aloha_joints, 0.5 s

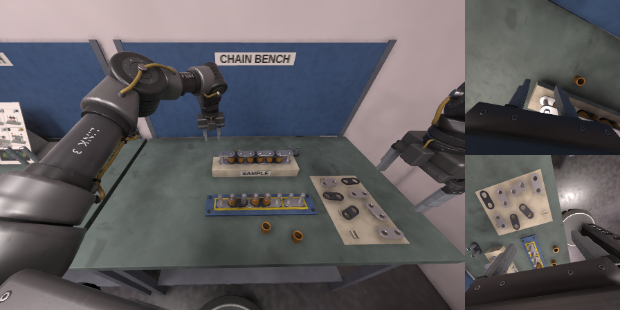R joints 144 42 -129 117 -74 33 -124, 448 -330 262, 0 0 -100, -98 -18 0, 110. L joints 110 8 -131 52 -68 31 -22, 705 234 147, 13 5 -99, 39 -92 0, 48. Torso joints 709. Base. Camera 133 20 563, 74 15 -66, 20 -98 0
[1.918, 0.139, -2.285, 0.907, -1.180, 0.546, -0.380, 0.44, 2.506, 0.732, -2.253, 2.044, -1.284, 0.584, -2.156, 1.00, 0.709, 0.000, 0.000, 0.000]

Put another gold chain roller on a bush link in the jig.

[1.917, 0.139, -2.287, 0.904, -1.178, 0.549, -0.385, 0.44, 2.506, 0.730, -2.251, 2.045, -1.283, 0.586, -2.153, 1.00, 0.709, 0.000, 0.000, -0.184]
